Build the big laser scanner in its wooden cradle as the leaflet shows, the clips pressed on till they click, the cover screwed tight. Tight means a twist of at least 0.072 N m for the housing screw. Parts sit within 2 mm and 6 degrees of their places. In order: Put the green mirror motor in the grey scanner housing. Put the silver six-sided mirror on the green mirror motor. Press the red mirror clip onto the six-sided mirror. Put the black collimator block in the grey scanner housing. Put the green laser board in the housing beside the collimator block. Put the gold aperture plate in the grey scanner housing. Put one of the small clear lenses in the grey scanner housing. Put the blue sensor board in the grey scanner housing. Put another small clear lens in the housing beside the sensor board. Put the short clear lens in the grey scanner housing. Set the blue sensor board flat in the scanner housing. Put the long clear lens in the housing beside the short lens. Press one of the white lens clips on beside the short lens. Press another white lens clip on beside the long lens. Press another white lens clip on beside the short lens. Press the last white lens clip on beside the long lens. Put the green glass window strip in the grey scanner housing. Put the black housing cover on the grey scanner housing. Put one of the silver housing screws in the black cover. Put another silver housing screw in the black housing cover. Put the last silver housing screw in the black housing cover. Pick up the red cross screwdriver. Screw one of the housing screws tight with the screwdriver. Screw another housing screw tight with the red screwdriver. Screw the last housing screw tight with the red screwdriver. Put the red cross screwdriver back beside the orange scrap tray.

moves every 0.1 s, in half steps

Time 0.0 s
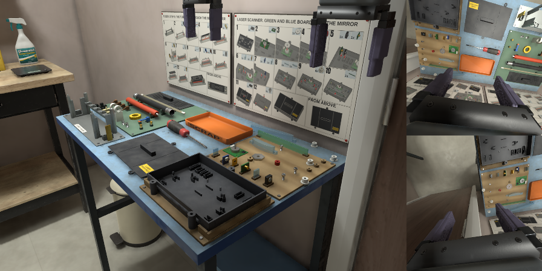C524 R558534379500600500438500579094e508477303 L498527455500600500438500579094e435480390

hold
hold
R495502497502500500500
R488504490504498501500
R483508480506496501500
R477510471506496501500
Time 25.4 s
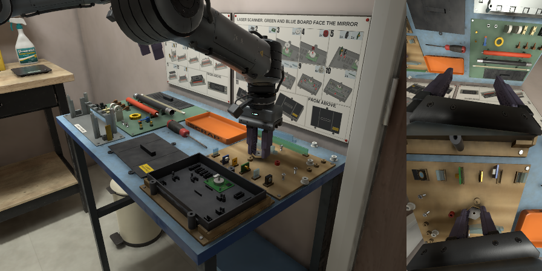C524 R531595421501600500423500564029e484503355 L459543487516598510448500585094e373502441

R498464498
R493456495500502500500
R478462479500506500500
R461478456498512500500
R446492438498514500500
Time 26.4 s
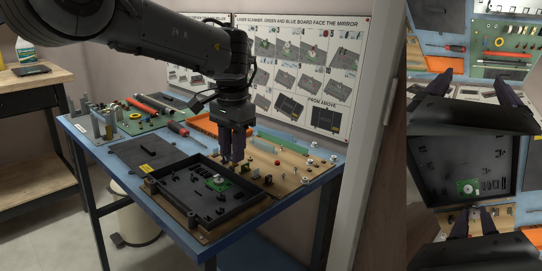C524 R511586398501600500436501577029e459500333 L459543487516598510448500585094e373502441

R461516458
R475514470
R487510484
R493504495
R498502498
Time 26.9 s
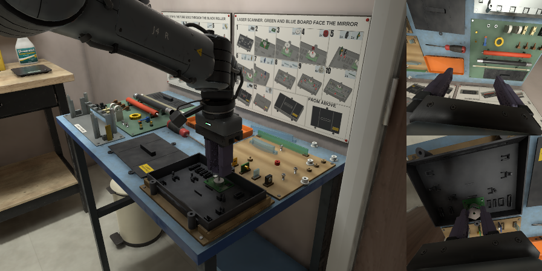C524 R504589391501600500438501579029e457497325 L459543487516598510448500585094e373502441

hold
hold
hold
hold
R500504502
R500508502
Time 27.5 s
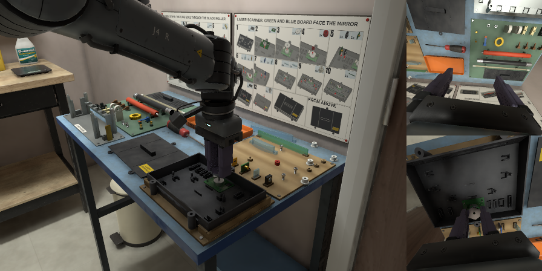C524 R504590391501600500438501578029e457497325 L459543487516598510448500585094e373502441

R500510500
R500510500
R500510500
R500510500
R500508500
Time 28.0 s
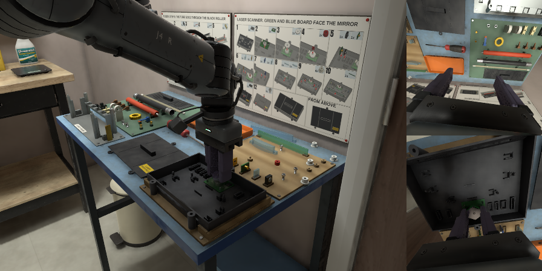C524 R504593391501600500438501579029e459497326 L459543487516598510448500585094e373502441

R500508502
R500510500
R502510500
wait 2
R500502500500500500515
R500502500500500500504
hold
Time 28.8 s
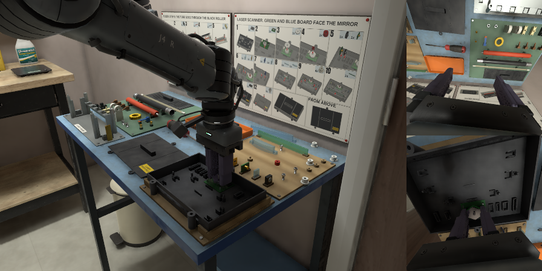C524 R505595391501600500438501578029e460497326 L459543487516598510448500585094e373502441

hold
hold
hold
R498498500
R498494500
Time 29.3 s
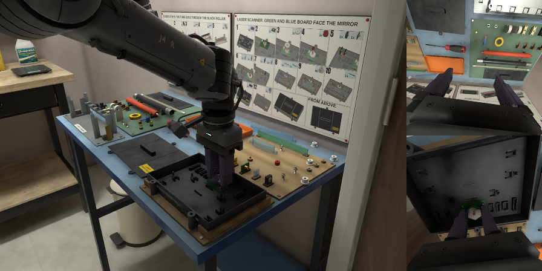C524 R505595391501600500438501579033e460497326 L459543487516598510448500585094e373502441

R500492500e499498496
R500486500e497498496
R502480500e491498497
R507468505500502502500e485502506
R520458511500506502500e481506519
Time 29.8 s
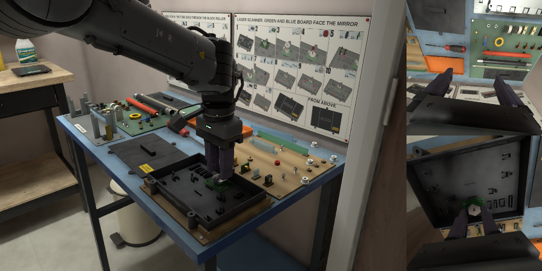C524 R505590391500600500439500579033e458497326 L458543487516598510448500585094e373502441

R544470523500512500500e493516544
R566488536500516500500
R578496544500518500500
R578500546500518500500
R578502544500520500500
